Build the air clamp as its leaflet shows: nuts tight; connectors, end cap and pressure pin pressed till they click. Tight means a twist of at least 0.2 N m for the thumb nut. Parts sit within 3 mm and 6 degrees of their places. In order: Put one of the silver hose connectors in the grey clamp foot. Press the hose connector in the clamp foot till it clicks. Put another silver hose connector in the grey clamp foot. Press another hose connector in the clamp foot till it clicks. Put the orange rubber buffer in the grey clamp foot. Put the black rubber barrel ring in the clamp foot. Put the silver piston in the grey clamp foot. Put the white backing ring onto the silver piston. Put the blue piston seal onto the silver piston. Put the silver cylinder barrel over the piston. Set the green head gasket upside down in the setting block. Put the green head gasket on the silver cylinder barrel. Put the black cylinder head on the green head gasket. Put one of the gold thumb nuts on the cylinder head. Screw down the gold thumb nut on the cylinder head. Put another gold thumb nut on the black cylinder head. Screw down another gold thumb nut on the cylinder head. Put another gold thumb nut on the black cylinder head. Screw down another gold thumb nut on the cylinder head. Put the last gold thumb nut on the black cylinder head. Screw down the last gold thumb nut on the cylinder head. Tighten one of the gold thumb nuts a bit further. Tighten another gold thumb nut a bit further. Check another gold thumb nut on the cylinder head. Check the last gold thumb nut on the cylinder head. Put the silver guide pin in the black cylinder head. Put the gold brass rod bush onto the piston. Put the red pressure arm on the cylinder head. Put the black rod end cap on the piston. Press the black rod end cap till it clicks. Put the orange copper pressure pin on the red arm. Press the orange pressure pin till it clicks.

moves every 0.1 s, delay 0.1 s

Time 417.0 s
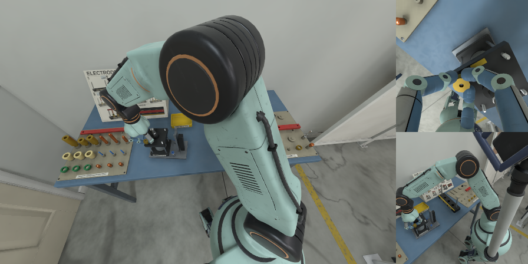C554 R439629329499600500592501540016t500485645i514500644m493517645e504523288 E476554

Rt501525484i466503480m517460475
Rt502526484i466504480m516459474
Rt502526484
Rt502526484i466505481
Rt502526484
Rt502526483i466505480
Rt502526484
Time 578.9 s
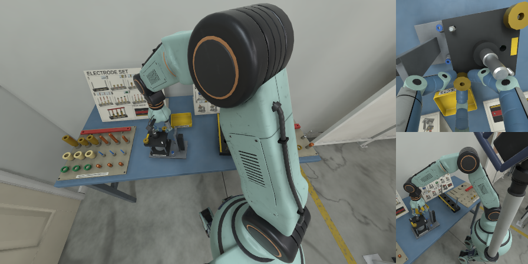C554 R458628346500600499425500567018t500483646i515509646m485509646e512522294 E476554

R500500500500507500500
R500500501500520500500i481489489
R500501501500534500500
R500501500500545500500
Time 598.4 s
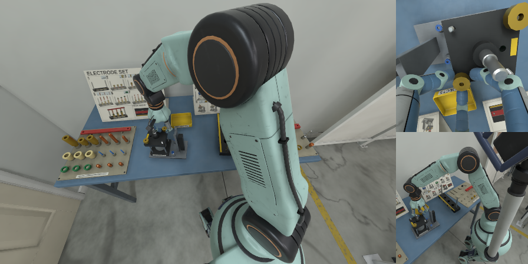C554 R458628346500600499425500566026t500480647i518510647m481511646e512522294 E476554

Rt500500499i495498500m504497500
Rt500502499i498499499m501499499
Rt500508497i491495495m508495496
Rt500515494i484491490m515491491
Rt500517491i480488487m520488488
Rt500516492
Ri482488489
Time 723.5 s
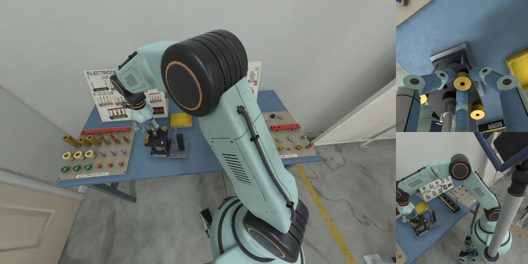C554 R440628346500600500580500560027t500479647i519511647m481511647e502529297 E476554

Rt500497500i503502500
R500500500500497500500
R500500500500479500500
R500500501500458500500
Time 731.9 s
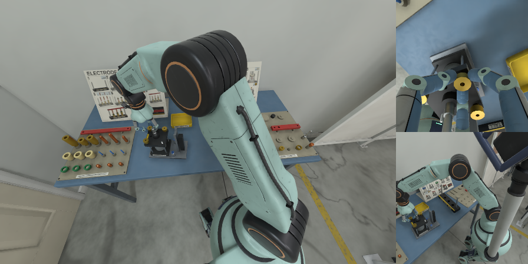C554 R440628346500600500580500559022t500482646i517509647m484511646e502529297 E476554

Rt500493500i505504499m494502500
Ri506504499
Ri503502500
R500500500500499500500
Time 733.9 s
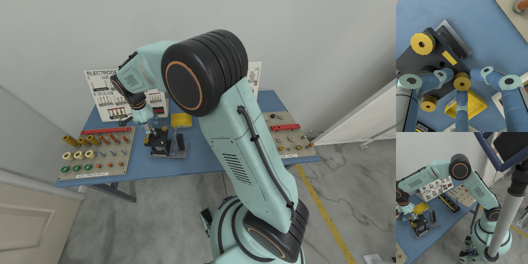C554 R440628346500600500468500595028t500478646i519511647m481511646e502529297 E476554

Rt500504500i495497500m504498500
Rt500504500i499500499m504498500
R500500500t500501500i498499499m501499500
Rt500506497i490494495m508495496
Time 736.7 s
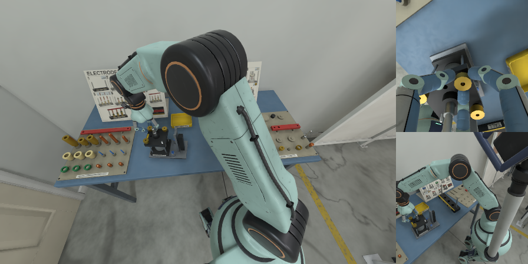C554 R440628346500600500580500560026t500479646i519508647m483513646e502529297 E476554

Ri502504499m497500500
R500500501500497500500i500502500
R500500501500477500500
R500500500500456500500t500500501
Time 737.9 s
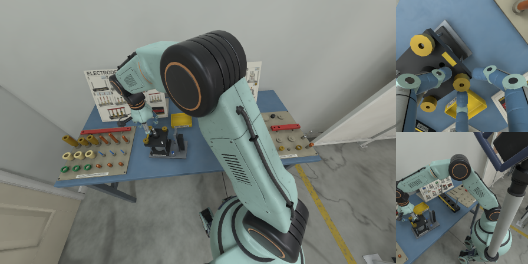C554 R440628346500600500468500595035t500475647i522513646m478513646e502529297 E476554

Rt500506500i496498500m504498500
hold
Rt500506500i496498500m504498500
Rt500506500i496497500m504498500
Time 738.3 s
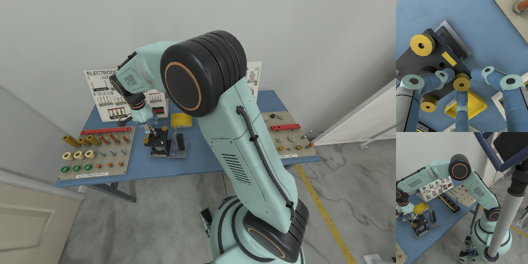C554 R440628346500600500468500595027t500480647i519512646m481512646e502529297 E476554

Rt500506500i496497500m504498500
Rt500500499i496497500m501499500
Ri496498500m499500500
Rt500506498i496498498m505497498
R500500500500502500500t500513495i490495494m512492494
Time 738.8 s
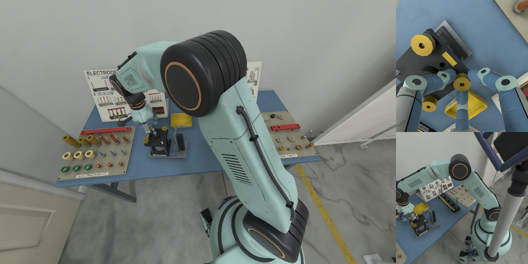C554 R440628346500600500468500595023t500481647i516509647m482511647e502529297 E476554

R501500500500514500500t500516494i487493492m516490492
R500500500500528500500t500514494
R500500500500540500500m514489492
R500500500500549500500i485495493m513488492
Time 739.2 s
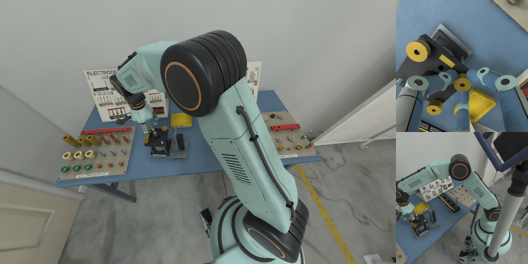C554 R440628346500600500489500599019t500484647i516507646m484512646e502529297 E476554

R500500500500552500500
R500500500501551500500i483497493m511486493
R500500500501542500500
R500500501500530500500t500513494i480498491m512484492
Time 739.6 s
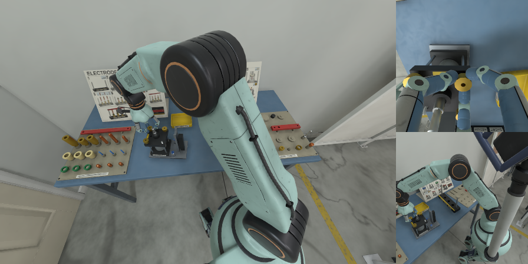C554 R440628346500600500560500580019t500485647i517505646m486513646e502529297 E476554

R500500501500517500500t500515493i477497489m513482490
Rt500517491i475496487m515481488
Ri475497487m514481488
hold
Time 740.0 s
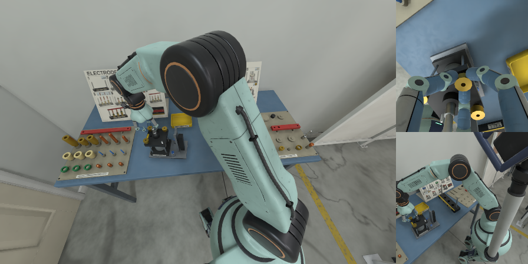C554 R440628346500600500580500560018t500485647i517505646m486513646e502529297 E476554

Rt500512494i483494491m513489492
Rt500504498i493499498m504495498
Rt500499500i501500500m499500500
Rt500497500i502502500m497501500
Rt500495500i504503500m496502500
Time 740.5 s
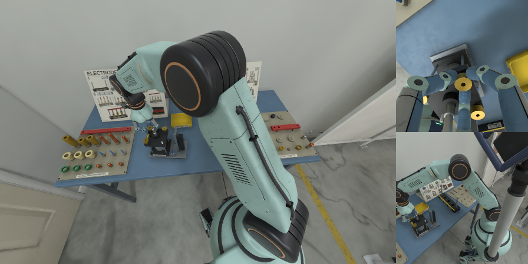C554 R440628346500600500580500560021t500484647i518505646m486513646e502529297 E476554

Rt500490499i506507500m491502500
Rt500492499i503506500m493500500
Rt500496500m497498500
R500500500500497500500
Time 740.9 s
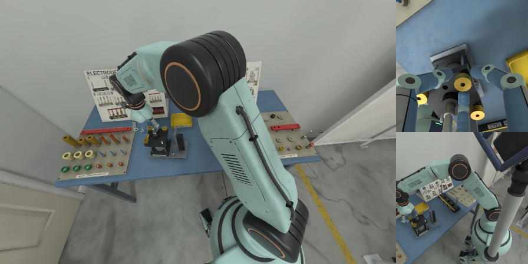C554 R440628346500600500580499560035t500474646i523511646m478515646e502529297 E476554

R500500500500477500500m500499500
R501499500500456500500
R501500500500447500500
R500500500499445500500
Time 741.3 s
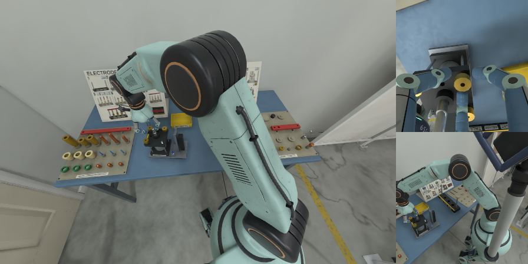C554 R440628346500600500555499583036t500474647i523512646m478513646e502529297 E476554

R500500500499445500500
R500500500500450500500
R500500500500469500500
R500500499500488500500
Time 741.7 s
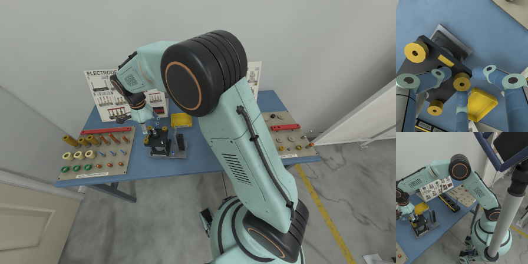C554 R440628346500600500473500596036t500474647i523512646m478513646e502529297 E476554

R500500500
hold
Rt500505500i496499500m503498500
hold
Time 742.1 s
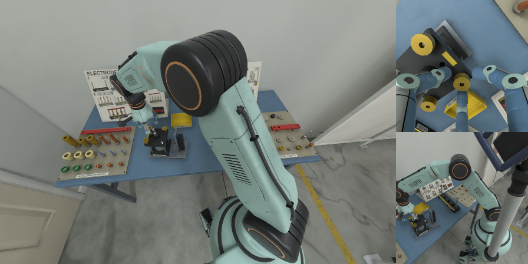C554 R440628346500600500468500595035t500474647i523512646m478513646e502529297 E476554

Rt500505500i496498500m503498500
Rt500505500i496498500m504498500
Rt500505500m503498500
Rt500505500i496498500m504498500
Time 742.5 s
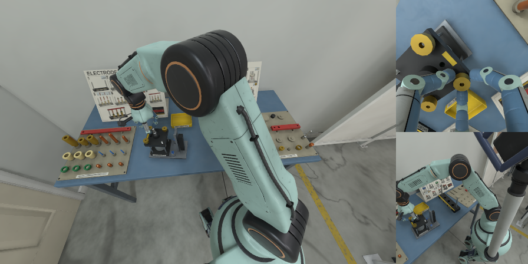C554 R440628346500600500468500595024t500481647i518510646m482511646e502529297 E476554

Rt500500499i496498500m504498500
Rt500499499i496498500m499500500
Rt500511495i489493494m512493494
Rt500522489i478487484m524486484
Rt500523489i476486483m526485483
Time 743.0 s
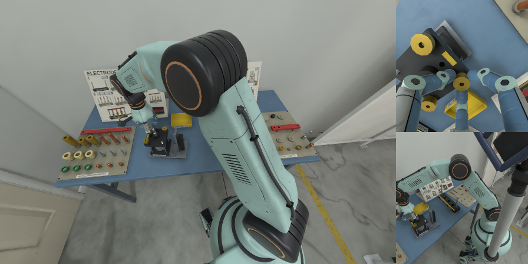C554 R440628346500600500468500595019t500483646i514508646m484510646e502529297 E476554

Rt500520490i479487485m523486485
R500499500500501500500i479487486
R500499501500508500500
R500500502500516500500
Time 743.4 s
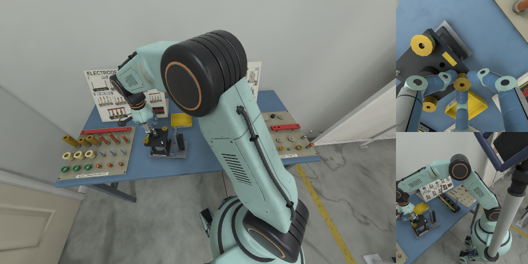C554 R440628346500600500470500596018t500484646i514508646m484510646e502529297 E476554

R500500503500524500500
R500500503500527500500t500522488i474488483m524483483
R499500502501518500500t500525485i470488479m524480480
R499500502501507500500t500528483i466488476m525477478
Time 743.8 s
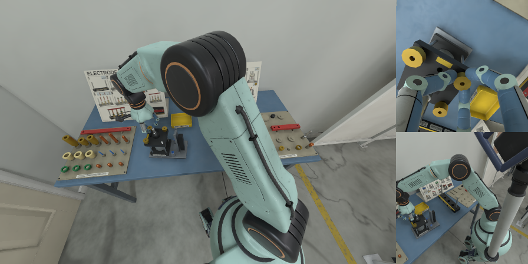C554 R440628347500600500503500600018t500483647i516504646m488512645e502530297 E476554

Ri467490477
Ri468491478m525475477
hold
R501499502500502500500
R501499502500512500500i467492478m524474477
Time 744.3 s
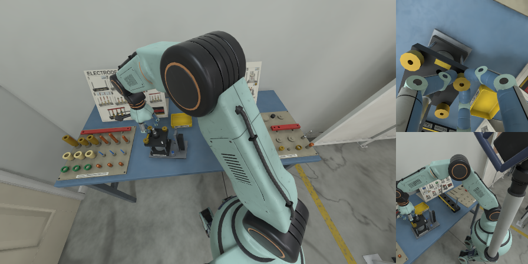C554 R440628347501600500506500600017t500484646i515504645m488512645e502530297 E476554

R501500502501522500500
R502500502501527500500i466494478m523472477
R502499502501526501500
R502499502500517500500i466496478m522470476
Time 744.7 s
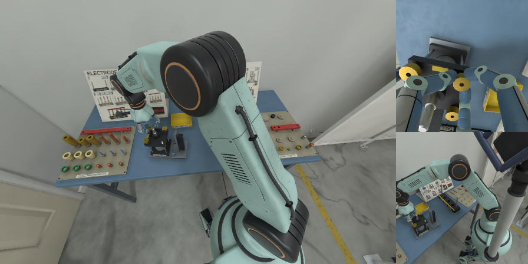C554 R440629347500600500537500593017t500483646i516503645m488513645e502530297 E476554

R502500501500507500500
hold
Rt501527483i466497479m522469476
hold
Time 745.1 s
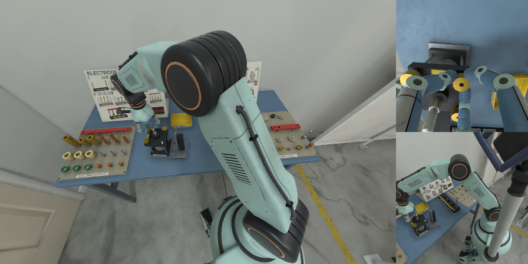C554 R440629347500600500546500589017t500483646i515503645m488513645e502529297 E476554

R502499501500502500500t501528483i465498479m521468476
R502499501500512500500
R503500500501523500500t501528483i465499479m521467475
R503499500501528500500
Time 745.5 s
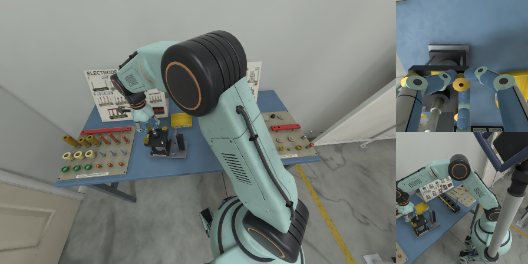C554 R440629347500600500556500583017t500483646i515504645m487512645e502529297 E476554

R503499500500527499500t501528483i465499479m521466475
R503499500500517499500t501528483i465500479
Rt501528483
R503499499500502500500t501528483m521466475
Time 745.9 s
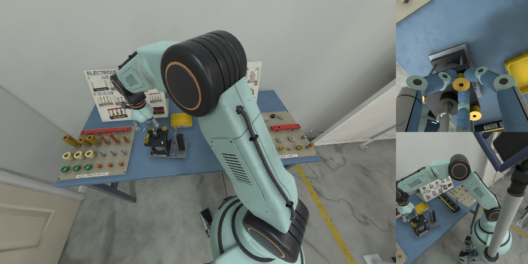C554 R441628347500600500578500563017t500483646i515504645m486512646e502529297 E476554

Rt502528483i465501480m521465475
Rt501522488i472498485m518472481
R502499499t500508497i491499497m507492496
R501499498500497500500t500499500i501500500m499501500
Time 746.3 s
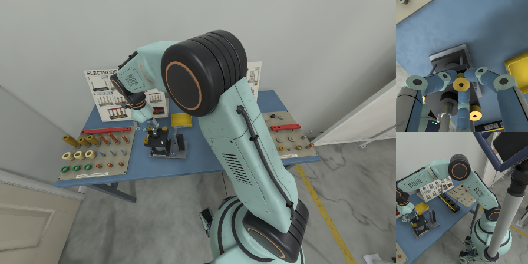C554 R441628347500600500578500563017t500483647i515504645m486512646e502529297 E476554

R501499498500478500500t500497500i502502500m497501500
R500500499500458500500t500495499i503503499m495501500
R500500499500448500500t500492499i505506500m492502500
R500500499500447500500t500494499i505507500m494500500
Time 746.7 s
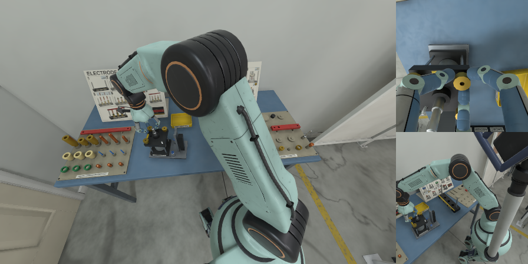C554 R440628346500600500545500589026t500478646i519507646m483513646e502529297 E476554

R500500500500446499500t500497501i503506501
R500500500500450499500t500500501i501503501m499499501
R500501500500470500500
R500500500500490500500
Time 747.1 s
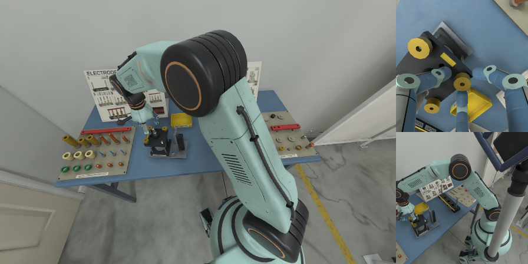C554 R440628346500600500472500596036t500474647i523513647m478513646e502529297 E476554

hold
hold
hold
hold
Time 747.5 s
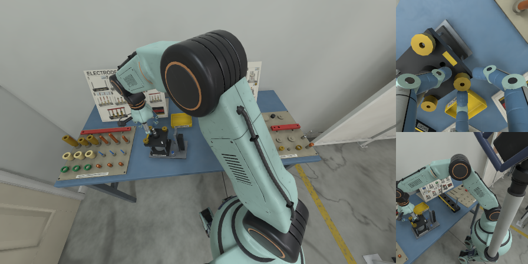C554 R440628346500600500468500595035t500474647i523513647m478513647e502529297 E476554

hold
hold
hold
hold
hold
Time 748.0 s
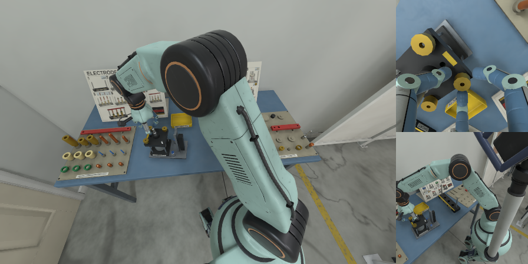C554 R440628346500600500468500595035t500474647i523513647m478513647e502529297 E476554

hold
hold
hold
hold
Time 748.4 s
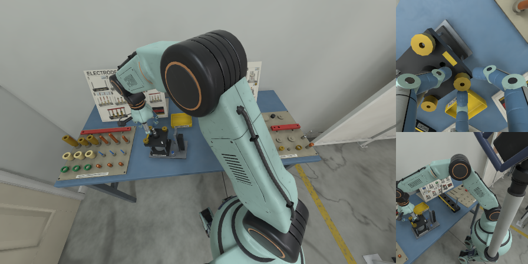C554 R440628346500600500468500595035t500474647i523513647m478513647e502529297 E476554

hold
hold
hold
hold
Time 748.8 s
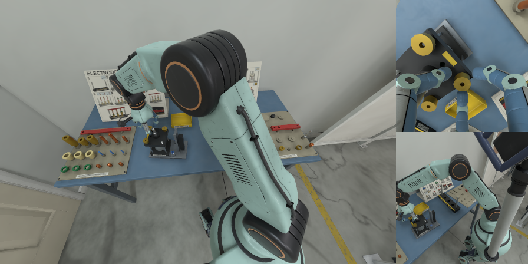C554 R440628346500600500468500595035t500474647i523513647m478513647e502529297 E476554

hold
hold
hold
hold
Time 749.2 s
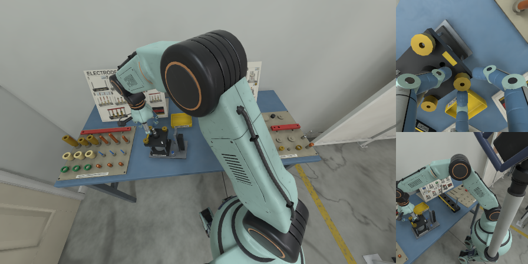C554 R440628346500600500468500595035t500474647i523513647m478513647e502529297 E476554

hold
hold
hold
hold
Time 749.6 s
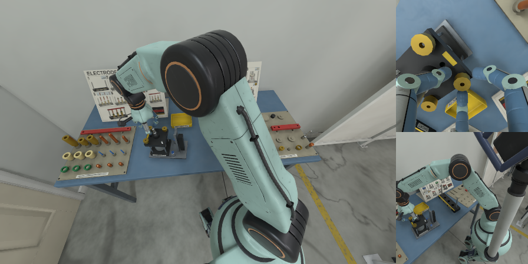C554 R440628346500600500468500595035t500474647i523513647m478513647e502529297 E476554

hold
hold
hold
hold
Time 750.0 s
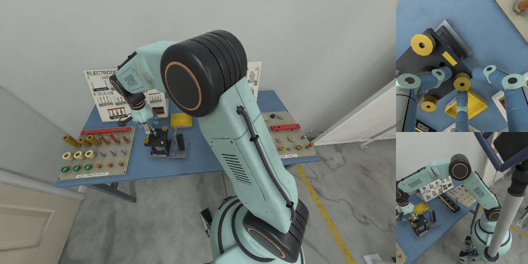C554 R440628346500600500468500595035t500474647i523513647m478513647e502529297 E476554

Rt500504500i498499500m503498500
Rt500506500i495497500m505497500
Rt500506500m505497500
Rt500506500i495497500m505497500
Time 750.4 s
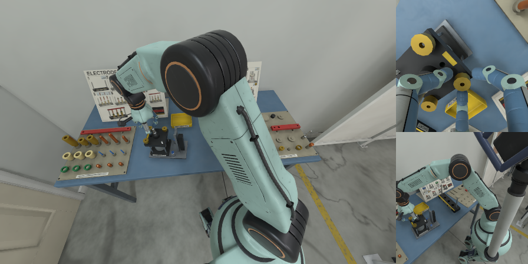C554 R440628346500600500468500595030t500478647i521512647m480512647e502529297 E476554

Rt500506500i495497500m505497500
Rt500502499i495497499m501499499
Rt500504499i497498499m504497498
Rt500514493i484491491m518489490
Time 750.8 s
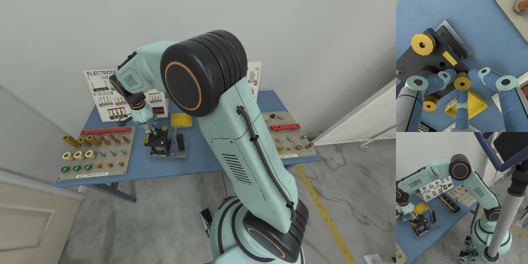C554 R440628346500600500468500595022t500482648i517509647m483510648e502529297 E476554

Rt500522489i476486484m527484483
Rt500521488i476487484
Rt500520489
R500500501500505500500t500521488i474487483m529485481
R499499502500513500500t500524486i472485480m532483477
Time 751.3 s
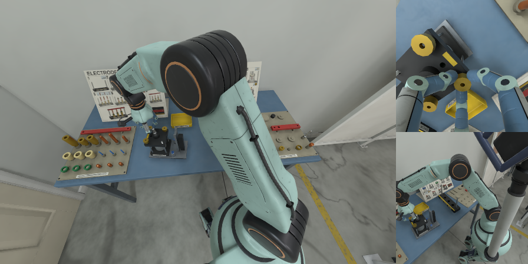C554 R440628346501600500469500595018t500484646i515508646m484509647e502529297 E476554

R500499503500522500500t500526483i469484476m534481473
R500500503500528501500i468485476
R500500503500522501500i466488476m531479475
Ri464491476m529477476
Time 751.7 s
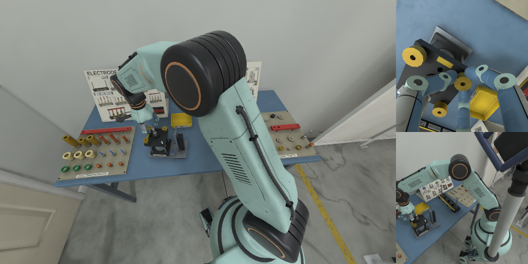C554 R441629346500600500502500600017t500484646i518502646m488512646e502529297 E476554

Ri463493476m526476476
hold
R499499503501501500500i462494476m526475477
R499499503501509500500i462495476m526474476
R499499503500520500500
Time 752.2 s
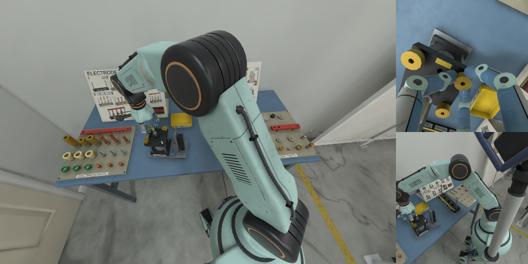C554 R441629346501600500511500599018t500484646i518503646m489512646e502529297 E476554

R500499503500527500500i461495476m525473476
R500499503501528501500
R500499503501521500500t501527484i462497476m523470476
Rt501527484i464500478m523468475
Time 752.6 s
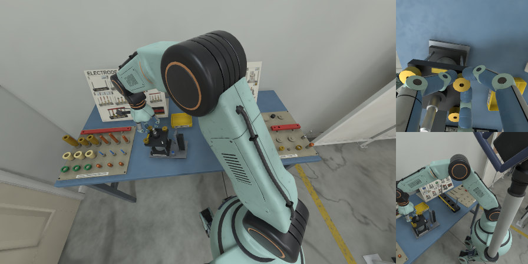C554 R440629347500600500542500591017t500484646i515500645m490514646e502529297 E476554

Rt501527483i464502478m522466474
hold
Rt501527483i464504478m521464474
R502498502500509501500t501527483
R502498501500521501500t501527483i463505478m520463473
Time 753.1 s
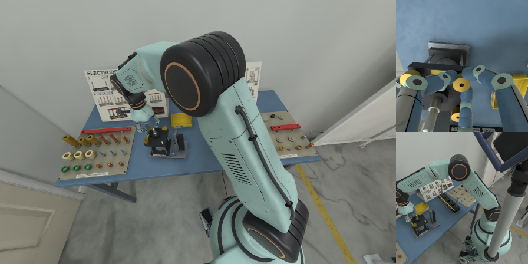C554 R440629347501600500547500588016t500484646i515500645m490514646e502530297 E476554

R503499501501527500500t502528483i463506479m520462473
R503499500501528500500t502528483i463507479m519461473
R503498500500521500500t502528483i463508479
Rt502528483
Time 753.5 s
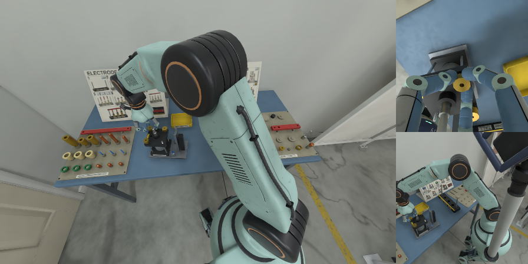C554 R440629347500600500575500566017t500484646i515500645m490515646e502529297 E476554

Rt502528483
R502499500500502500500t502528483
Rt502525485i465504480m521464474
R502499499t501512495i483500493m513482490
R501499498t500499500i501500500m499500500
R500499498t500497500i502502500m497501500
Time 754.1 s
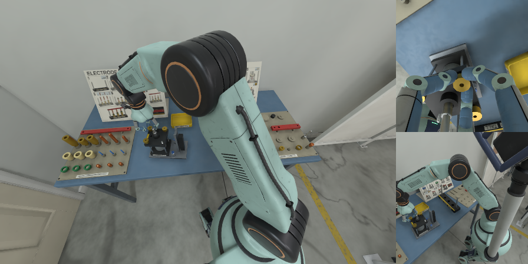C554 R440629346500600500577500563018t500483647i516499645m491516646e502529297 E476554

Rt500496500i503504500m495501500
R500495499500500500500t500490499i508509500m488502500
R500489500500498500500t500491500i508513501m488502500
R500481500500496500500t500494500i505512501m490498501
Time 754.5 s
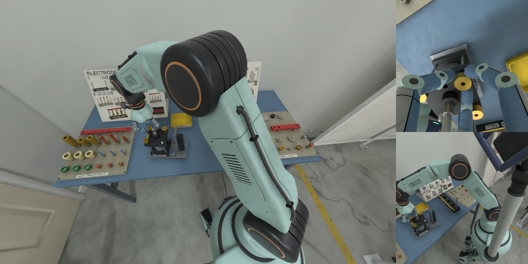C554 R440628346500600500578500563028t500478646i521503645m485517646e502529296 E476554

R500474500500494500500i501506501m495496501
R502467499500492500500
R504462499500490500500
R514469502500490500500
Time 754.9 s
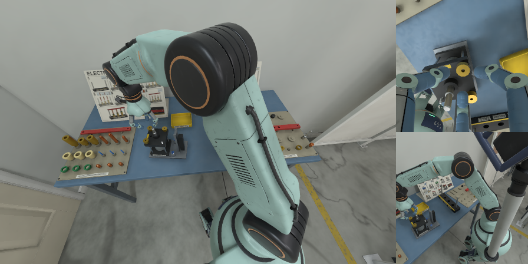C554 R441617346500600500572500570041t500472646i525514646m476515647e505526294 E476554

R529483505500491499500
R540493507500492499500
R545498508500492500500i499501500
R547500508499492500500
